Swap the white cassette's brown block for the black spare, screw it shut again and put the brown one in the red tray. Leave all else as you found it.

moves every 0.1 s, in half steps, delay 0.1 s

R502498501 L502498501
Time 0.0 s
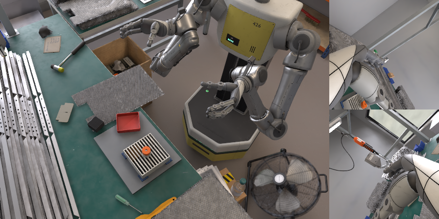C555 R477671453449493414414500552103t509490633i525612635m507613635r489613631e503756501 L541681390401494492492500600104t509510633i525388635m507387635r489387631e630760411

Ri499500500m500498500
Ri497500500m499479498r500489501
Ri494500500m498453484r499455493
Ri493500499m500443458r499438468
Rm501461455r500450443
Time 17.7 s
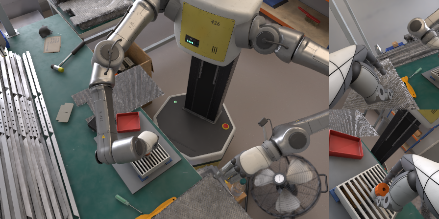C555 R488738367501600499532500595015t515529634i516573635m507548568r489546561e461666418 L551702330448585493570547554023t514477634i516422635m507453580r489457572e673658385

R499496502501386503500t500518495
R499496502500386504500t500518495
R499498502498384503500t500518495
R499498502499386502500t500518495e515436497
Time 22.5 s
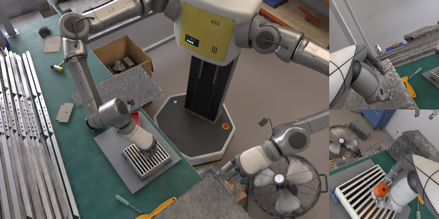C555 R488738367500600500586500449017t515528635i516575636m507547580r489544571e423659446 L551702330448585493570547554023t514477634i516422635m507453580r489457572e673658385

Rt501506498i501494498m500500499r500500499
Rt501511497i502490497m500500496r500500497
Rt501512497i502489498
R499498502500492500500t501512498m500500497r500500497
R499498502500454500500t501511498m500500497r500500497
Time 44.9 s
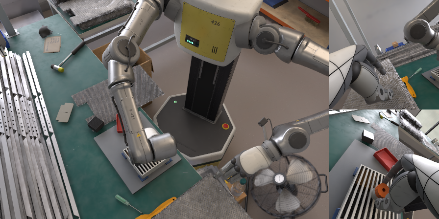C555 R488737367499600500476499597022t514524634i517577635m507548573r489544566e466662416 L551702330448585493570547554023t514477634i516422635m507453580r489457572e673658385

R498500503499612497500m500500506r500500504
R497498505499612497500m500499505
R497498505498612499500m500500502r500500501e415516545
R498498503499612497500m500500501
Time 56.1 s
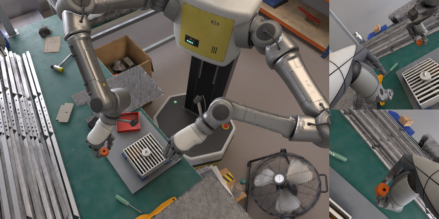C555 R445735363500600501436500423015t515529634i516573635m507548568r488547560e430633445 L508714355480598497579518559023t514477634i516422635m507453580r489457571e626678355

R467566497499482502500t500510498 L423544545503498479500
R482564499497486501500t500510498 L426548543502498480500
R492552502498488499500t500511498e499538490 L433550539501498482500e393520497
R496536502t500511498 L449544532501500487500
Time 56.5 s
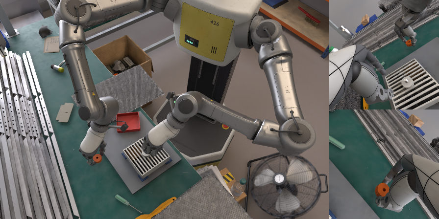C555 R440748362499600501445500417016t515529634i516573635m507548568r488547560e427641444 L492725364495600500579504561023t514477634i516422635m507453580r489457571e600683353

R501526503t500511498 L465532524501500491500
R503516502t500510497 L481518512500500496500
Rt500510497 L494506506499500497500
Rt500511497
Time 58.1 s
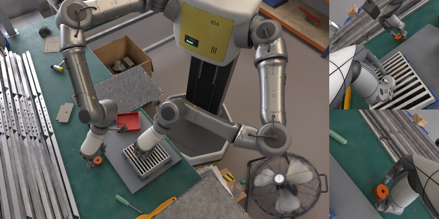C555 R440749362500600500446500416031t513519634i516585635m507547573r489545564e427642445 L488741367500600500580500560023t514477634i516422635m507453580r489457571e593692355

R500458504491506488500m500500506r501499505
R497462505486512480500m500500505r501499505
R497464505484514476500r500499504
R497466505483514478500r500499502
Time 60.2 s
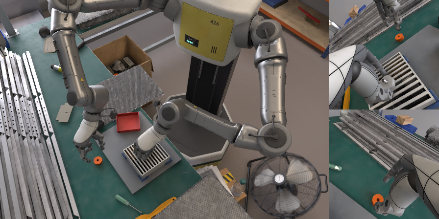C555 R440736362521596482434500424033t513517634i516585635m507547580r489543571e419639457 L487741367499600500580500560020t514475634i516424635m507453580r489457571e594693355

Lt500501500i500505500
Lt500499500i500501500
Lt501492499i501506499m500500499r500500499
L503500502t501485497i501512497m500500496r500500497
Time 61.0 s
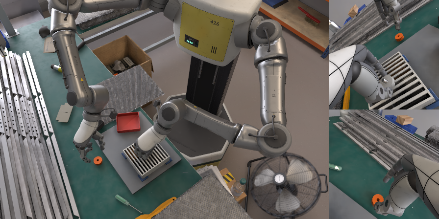C555 R440736362521596482434500424033t513517634i516585635m507547580r489543571e419639457 L488741367500600500580500560016t515473634i517428635m507453575r489456568e594692355

L502476501t501482495m500500497r500500497e493482496
L502468501t501482495m500500497r500499497e495472492
L501458503t501482495m500500497r500499497e495472492
L501450503t501483495m500500497r500499497
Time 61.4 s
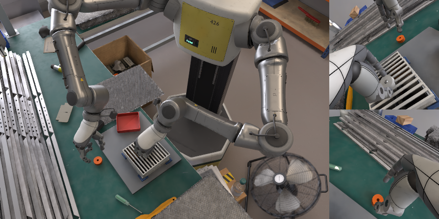C555 R440736362521596482435500424033t513517634i516585635m507547580r489543571e419639457 L488736367500600500580500560016t515472634i516428635m507453571r489456564e593688354

R507494504498500499500 L508440498t501483496i503517495m500499497r500499498
R518490508497502498500 L521436492t501483496
R538484515492508493500 L540444484t501483496m500499499r500498499
R561480522490512489500 L563470476t501483496
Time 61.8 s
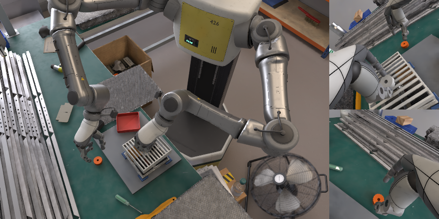C555 R441736362522596480434499425033t513517634i516585635m507547580r489543571e418639458 L489726366499600500580500561016t515472634i516428635m507452568r489455561e595682353

R579480528487514487500 L577490468t501483496e582480499
R591486530483514485500 L581496464t500483496e586478504
R590496532484516484500 L575494467t500483495
R586506532486516485500 L567494472t500483495
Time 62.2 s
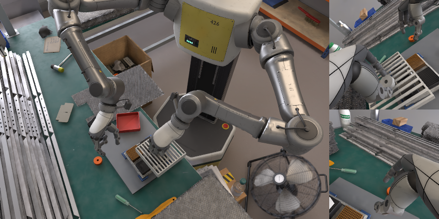C555 R459732368529590467426499433033t513517634i516585635m507547580r489543571e417642459 L506722359499600500580501560016t515472634i517428635m507452568r489453560e616676353

R571510525487512487500e507538476 L552496479t500483495
R550510518491508492500 L536498486t500483496
R529506510494504494500 L520498493t500483496
L508498498t500483496
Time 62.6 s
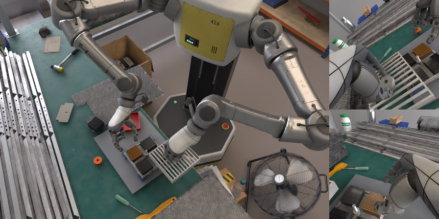C555 R472733372532584457421499439033t513517634i516585635m507547580r489543571e418648455 L516721354499600500580500560016t515472634i517428635m507452568r489453560e625674355

Lt500483496
Lt500483496
Lt500483496
R501498503 Lt500483496
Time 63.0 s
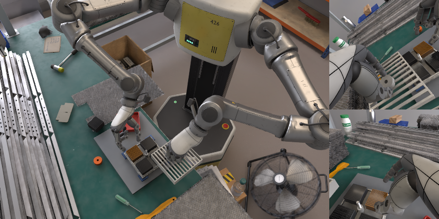C555 R473733372533584457421500439033t513517634i516585635m507547580r489543571e418649455 L516721354500600500580500560016t515472634i517428635m507452568r489453560e626674355

R501500503 Lt500483495
R504510498 Lt500483495
R509522493 Lt500483495
R511534490 Lt500483496
R511538490 Lt500483496
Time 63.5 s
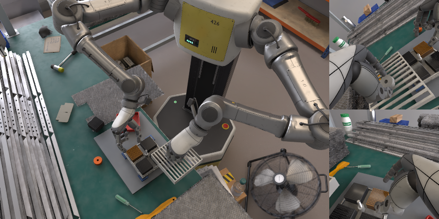C555 R474737371533584457421500439033t513517634i516585635m507547580r489543571e419653452 L516721354500600500580500560016t515472634i517428635m507452568r489453560e625674355

R509534493 Lt500483496
R505526499 Lt500483496
R502520501 Lt500483496
R501518503 Lt500483496
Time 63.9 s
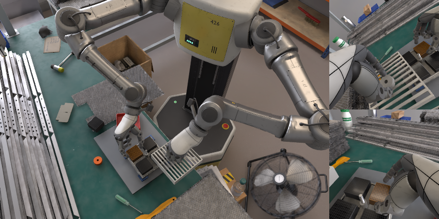C555 R475744369533584457421500439033t513517634i516585635m507547580r489543571e420658450 L516721354500600500580500560016t515472634i517428635m507452568r489453560e625674355

Lt500483496
R501504503 Lt500483495
Lt500483495
Rt500498501 Lt500483496
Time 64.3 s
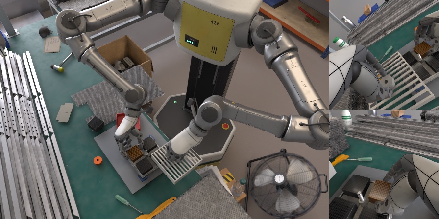C555 R475746369533584457421500439031t513519634i516585635m507547580r489543571e420659450 L516721354500600500580500560016t515472634i517428635m507452568r489453560e625674355

Ri500499500 Lt500483496
Rt500498500i500495500 Lt500483496
Lt500483496
Ri500496501 Lt500483496
Rt500504500i500498500 Lt499483496
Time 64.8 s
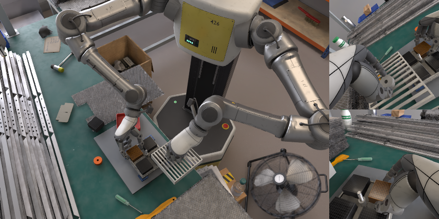C555 R475746369533584457421500439030t513518634i516582636m507547580r489543571e420659450 L516721354500600500580500560016t515472634i517428635m507452568r489453560e625674355

Rt501509499i501493499m500500497r500500498 Lt499483495
Rt501514498i502488498r500500497 Lt499483495
Rt501513498m500500496r500500497 Lt499483495
R499496502t501513498i501487498m500500497r500500497 Lt499483496
R499488502t501513498m500500497r500500497 Lt499483496
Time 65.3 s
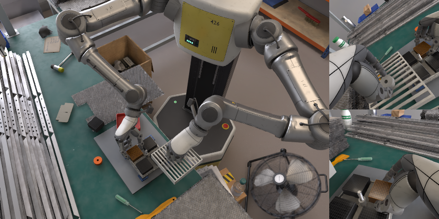C555 R476746369533584457421500439028t514520634i517581635m507547576r489543568e420659450 L516721354500600500580500560016t515472634i517428635m507452568r489453560e625674355

R499476502t501513498m500500497r500500497 Lt499483496
R501462503t501513498m500500497r500501497 Lt499483496
R497456505500502500500t501513498m500500497r500501497e501464503 Lt499483496
R473460519500508500500t501513498m500500497r500501497 Lt499483495
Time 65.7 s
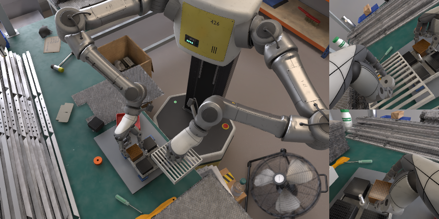C555 R475741369533584457420500439028t514520634i516581635m507547572r489544564e420654451 L516721354500600500580500560016t515472634i517428635m507452568r489453560e625674355

R446472536500514500500t501513498m500500497 Lt499483495
R429486549500518500500t501513498m500501497r500501498 Lt499483495
R423500552500520500500t501513498 Lt499483496
R431516546500520500500t501513498r500502499 Lt499483496
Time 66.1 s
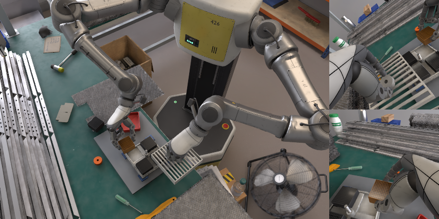C555 R464736377528584453414500448028t514520634i516581635m507548568r489545561e413651462 L516721354500600500580500560016t515472634i517428635m507452568r489453560e626674355

R449530535502520501500t501513498 Lt499483496
R474538520502518501500t501513498e500530496 Lt499483496
R492542509500512500500t501513498e506534482 Lt499483496
R501534503500506500500t501513498 Lt499483496
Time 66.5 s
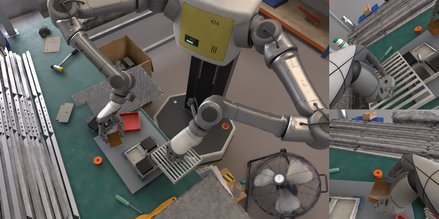C555 R454743382522584450408500460028t514520634i516581635m507548568r489547560e412656464 L516721354500600500580500560016t515472634i517428635m507452568r489453560e625674355

R501520503t501513498 Lt499483495
R501510503t501513498 Lt499483495
Rt501513498 Lt499483495
Rt501513498 Lt499483496
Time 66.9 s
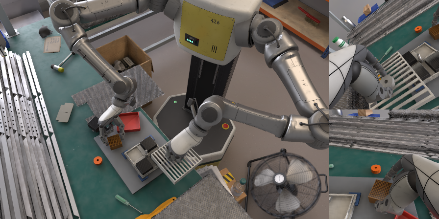C555 R454747383521584450408500462028t514520634i516581635m507548568r489547560e412658464 L516721354500600500580500560016t515472634i517428635m507452568r489453560e625673355

Rt501513498 Lt499483496
Rt501510499i501490499 Lt499483496
Rt500503500i500497500 Lt499483496
Rt500499500i500501500 Lt499483496
Lt499483496
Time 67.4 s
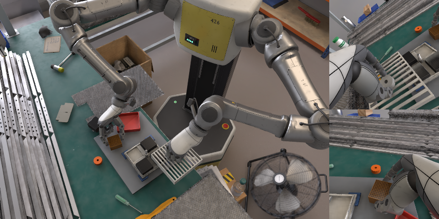C555 R454747383521584450408500462031t513518634i516583636m507548568r489547560e412658464 L516721354500600500580500560016t515472634i517428635m507452568r489453560e625673355

Rt500499500i500501500 Lt499483495
Lt499483495
Rt499497500i500503500 Lt498483495
Rt499497500i500503500 Lt498483496
Ri500503500m500499502r500499502 Lt498483496
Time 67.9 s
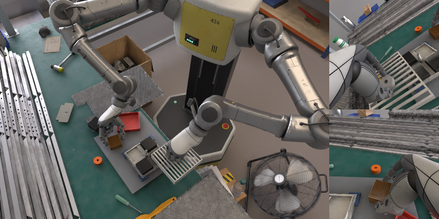C555 R454747383521584450408500462034t513516634i516585636m507548568r489547560e412658464 L516721354500600500580500560016t515472634i517428635m507452568r489453560e625673355

Rm500499506r500497506 Lt498483496
R501496503m500500506r500497507 Lt498483496
R501484503m500500507r500498507 Lt498483495
R501468503m500500506 Lt498483495
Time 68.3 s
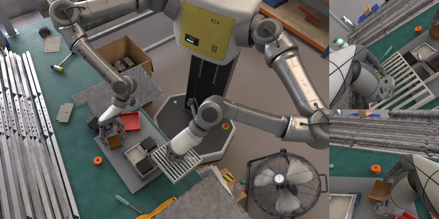C555 R454746383521584450408500462036t513515634i516587636m507548574r489544567e412657464 L516721354500600500580500560016t515473634i517428635m507452568r489453560e625673355

R497450505500488500500m500499505r500500503 Lt498483495
R488440512500476500500 Lt498483496
R463452532500468500500m500500501 Lt498483496
R442472552500464500500 Lt498483496
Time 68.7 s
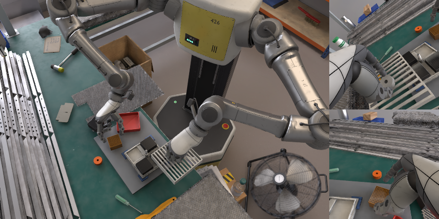C555 R453738383525584452411500454036t513515634i516587636m507547580r489543571e410650469 L516721354500600500580500560016t515472634i517428635m507452568r489453560e625673355

R427488566498464499500e475456622 Lt498483496
R421496572498464499500e485458616 Lt498483496
R423500571501464498500 Lt498483495
R432500564501466498500e500470574 Lt498483495
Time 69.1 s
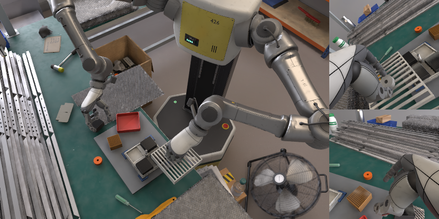C555 R437734398537584461428499431036t513515634i516587636m507547580r489544571e405639498 L516721354500600500580500560016t515473634i517428635m507452568r489453560e626674355

R448502549500474500500e501480549 Lt498483495
R465502533500484500500e503486523 Lt498483496
R484500516500492500500e502492504 Lt498483496
R494498506 Lt498483496
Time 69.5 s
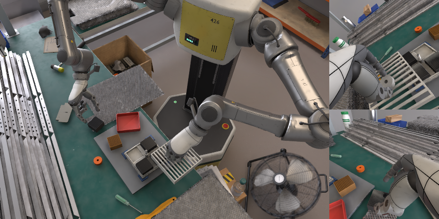C555 R428735407543584467440500420036t513515634i516587636m507547580r489544571e405636506 L516721354500600500580500560016t515472634i517428635m507452568r489453560e625674355

Lt498483496
Lt498483495
R504500500t500499500i500501500 Lt498483495
R508508498 Lt498483495
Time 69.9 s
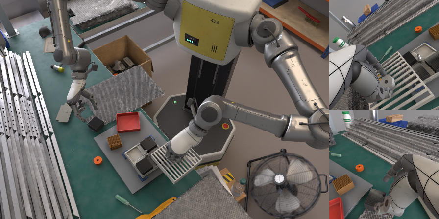C555 R427735407543584468441500420036t513515634i516587636m507547580r489544571e405635506 L516721354500600500580500560016t515472634i517428635m507452568r489453560e625673355

R512518495 Lt498483496i503518495
R516528493 Lt498483496
R518536490 Lt497483496
R514536492 Lt498482495i502517495
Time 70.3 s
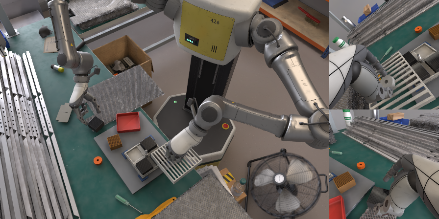C555 R430740406543584468441500419037t513514634i516588636m507547580r489544571e404640505 L516721354500600500580500560017t515473634i517429635m507452568r489453560e625673355

R508530498e493546500 Lt498482495
R504524500 Lt498482495
R503520502 Lt498482495
R503510502498500499500 Lt498482495
